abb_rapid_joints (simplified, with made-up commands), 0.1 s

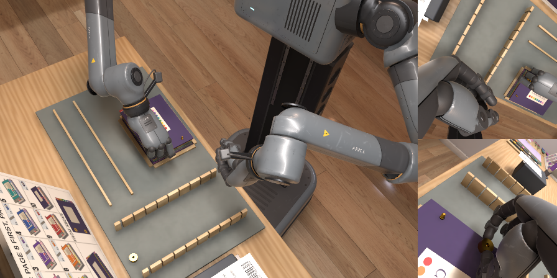R joints 40 67 -71 102 -79 33 127, 433 -107 45, 0 2 -100, 25 97 2, 6, tips 17 29 108, 25 58 109, 6 45 64, -14 42 57. L joints 30 57 -23 125 99 -91 111, 432 85 257, -50 -79 -36, -34 -20 92, 5, tips 17 -36 124, 24 -58 124, 6 -58 124, -14 -58 121. Torso joints 730. Camera 903 357 1091, -47 -31 -83, -63 77 6
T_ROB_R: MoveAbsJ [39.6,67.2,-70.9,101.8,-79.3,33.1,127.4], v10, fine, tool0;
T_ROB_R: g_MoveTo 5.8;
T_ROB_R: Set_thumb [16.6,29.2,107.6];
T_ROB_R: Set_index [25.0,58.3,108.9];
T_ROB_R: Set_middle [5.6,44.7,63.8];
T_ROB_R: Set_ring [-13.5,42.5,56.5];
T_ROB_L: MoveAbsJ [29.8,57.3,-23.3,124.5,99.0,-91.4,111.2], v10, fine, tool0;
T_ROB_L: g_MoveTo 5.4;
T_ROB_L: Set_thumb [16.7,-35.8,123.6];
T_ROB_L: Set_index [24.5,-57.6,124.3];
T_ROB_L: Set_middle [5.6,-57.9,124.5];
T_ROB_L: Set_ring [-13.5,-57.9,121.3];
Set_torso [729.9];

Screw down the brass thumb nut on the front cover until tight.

T_ROB_R: MoveAbsJ [41.1,69.1,-73.0,104.8,-87.4,28.0,142.8], v150, fine, tool0;
T_ROB_R: g_MoveTo 0.0;
T_ROB_R: Set_thumb [18.8,35.3,105.5];
T_ROB_R: Set_index [24.0,51.4,105.1];
T_ROB_R: Set_middle [5.6,44.7,63.7];
T_ROB_R: Set_ring [-13.4,42.5,57.1];
T_ROB_L: Set_thumb [17.3,-36.4,123.2];
T_ROB_L: Set_index [24.3,-57.0,124.5];
T_ROB_L: Set_middle [5.6,-58.0,124.5];
T_ROB_L: Set_ring [-13.9,-57.8,121.3];
